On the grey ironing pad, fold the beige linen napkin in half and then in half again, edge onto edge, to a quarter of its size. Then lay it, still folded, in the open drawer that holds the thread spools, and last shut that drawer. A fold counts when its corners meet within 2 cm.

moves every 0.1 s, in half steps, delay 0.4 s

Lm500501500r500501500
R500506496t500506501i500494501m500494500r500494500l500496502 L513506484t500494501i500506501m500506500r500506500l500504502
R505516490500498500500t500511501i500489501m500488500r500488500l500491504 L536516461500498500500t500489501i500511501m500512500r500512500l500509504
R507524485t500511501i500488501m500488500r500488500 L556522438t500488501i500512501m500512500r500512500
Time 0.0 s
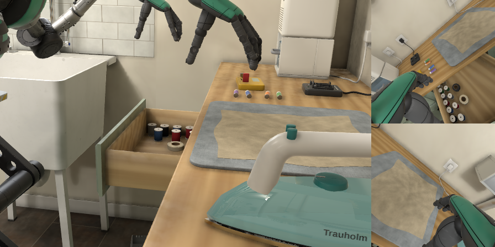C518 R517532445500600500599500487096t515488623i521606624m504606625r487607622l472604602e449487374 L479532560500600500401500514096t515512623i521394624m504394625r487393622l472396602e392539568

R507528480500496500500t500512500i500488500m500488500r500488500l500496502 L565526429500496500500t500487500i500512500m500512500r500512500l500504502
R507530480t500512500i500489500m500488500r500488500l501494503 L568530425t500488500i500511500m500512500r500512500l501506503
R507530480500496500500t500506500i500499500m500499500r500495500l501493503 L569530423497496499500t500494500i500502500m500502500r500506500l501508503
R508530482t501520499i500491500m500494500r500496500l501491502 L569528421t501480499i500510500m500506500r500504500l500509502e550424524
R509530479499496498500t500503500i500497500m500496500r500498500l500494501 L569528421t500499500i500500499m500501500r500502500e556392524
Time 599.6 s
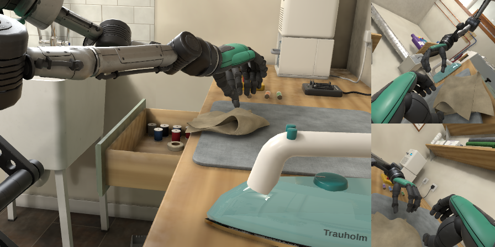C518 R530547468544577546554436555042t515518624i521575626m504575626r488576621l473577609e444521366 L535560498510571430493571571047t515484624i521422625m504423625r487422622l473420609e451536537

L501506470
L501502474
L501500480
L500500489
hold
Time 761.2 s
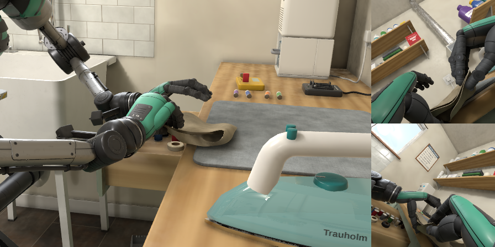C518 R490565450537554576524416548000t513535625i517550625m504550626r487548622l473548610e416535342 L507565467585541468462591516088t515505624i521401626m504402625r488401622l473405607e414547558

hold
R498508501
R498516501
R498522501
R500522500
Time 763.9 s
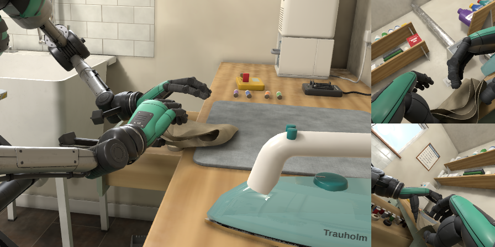C518 R490568452537554576524416548031t515523624i521570625m504570625r488570622l472572609e417537344 L507565469585539465464592516088t515505624i521401626m504402625r488401622l473405607e414546559

R472498438
R481494456
R492498484
hold
hold
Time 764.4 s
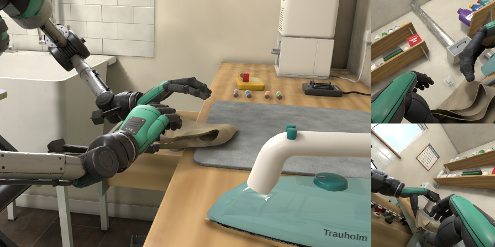C518 R488569446537554576524416548031t515523624i521570625m504570625r488570622l472572609e413535340 L507565469585539465464592516088t515505624i521401626m504402625r488401622l473405607e414546559

hold
hold
R505488492497504503500t500499500i500502500m500501500r500502500l500502500
R513476482491508505500t500495500i500505500m500505500r500505500l500505500
R519464476489512506500
R522462474488514507500
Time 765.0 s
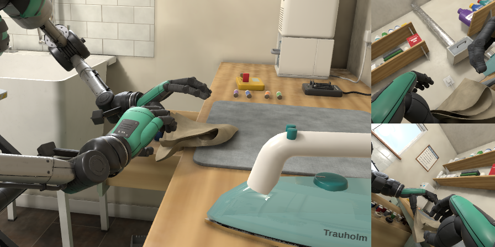C518 R485569440537554576524416548031t515523624i521570625m504570625r488570622l472572609e410533337 L507565469585539465464592516088t515505624i521401626m504402625r488401622l473405607e414546559

R527466475488514507500
R534470477489512506500
R540482481e521470499
R546490485498504501500e532474505
R550496490e536478510
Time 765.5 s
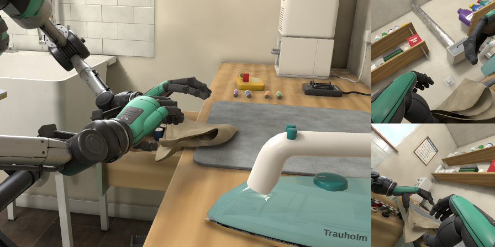C518 R488564436539559570530419551040t515519624i521574625m504575625r488575622l472577609e408527333 L507565469585539465464592516088t515505624i521401626m504402625r488401622l473405607e414546559

R548500492e537482514
R548500491e536484516
R544502492e532490516
R538500494
R530500495
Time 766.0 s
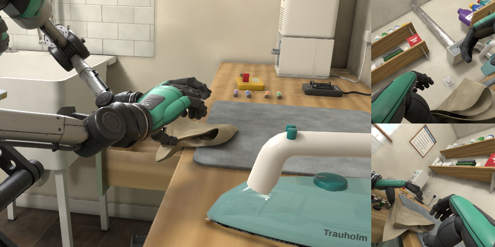C518 R499559431542565564537424553041t515519624i521575625m504575625r488575622l472577609e414521333 L507565469585539465464592516088t515505624i521401626m504402625r488401622l473405607e414546559

R516500496
hold
hold
hold
hold
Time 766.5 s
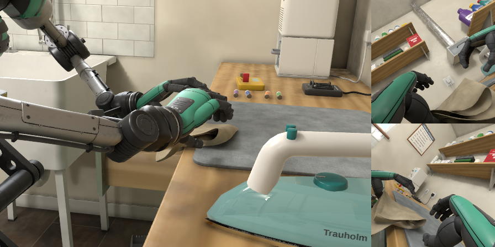C518 R510560429542565564537424553041t515519624i521575625m504575625r488575622l472577609e421518337 L507565469585539465464592516088t515505624i521401626m504402625r488401622l473405607e414546559

R502498510
R503496518
R505496524
R504496522
R505496524
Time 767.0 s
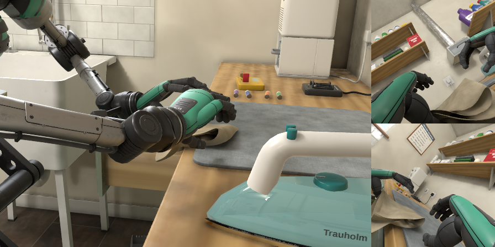C518 R511560429542565564537424553041t515519624i521575625m504575625r488575622l472577609e422518338 L507565469585539465464592516088t515505624i521401626m504402625r488401622l473405607e414546559

R505496524
R506498521
R508502521
R510506520
R510506520
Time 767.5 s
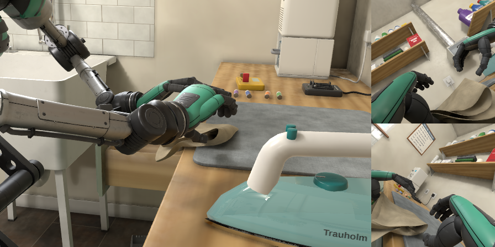C518 R512559435542565564537424553041t515519624i521575625m504575625r488575622l472577609e424519340 L507565469585539465464592516088t515505624i521401626m504402625r488401622l473405607e414546559

R510506520
R511506519
R511508519
R511508519
R511508517
